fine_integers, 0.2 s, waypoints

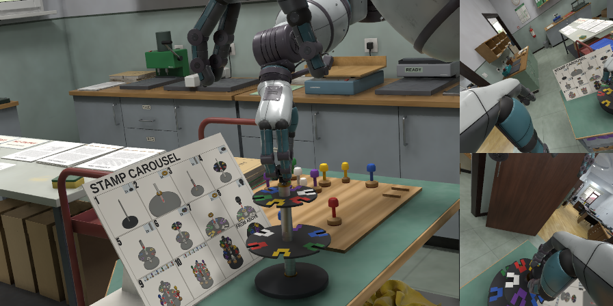R 613 241 245, -1 -1 -100, -3 100 -1, 24, tips 22 36 153, 34 79 155, 9 80 154. L 511 605 489, 0 0 -100, -100 0 0, 119, tips 21 14 152, 30 -130 154, 6 -130 154. Base. Camera 242 1377 590, 38 -89 -25, -93 -36 -10
61310,24104,24479,396,-31329,143,2355,2183,3580,15281,3401,7926,15459,901,8025,15447,51069,60530,48896,22190,-22204,-7,11900,2140,1352,15194,2993,-12959,15360,577,-13010,15448,0,0,0

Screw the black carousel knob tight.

61433,23944,24482,-3729,-31158,-4,855,2233,4465,15070,3275,7297,15312,878,7456,15240,51098,60522,48874,22189,-22206,-28,11900,2139,1349,15194,2993,-12957,15361,577,-13009,15449,-9,-3,0
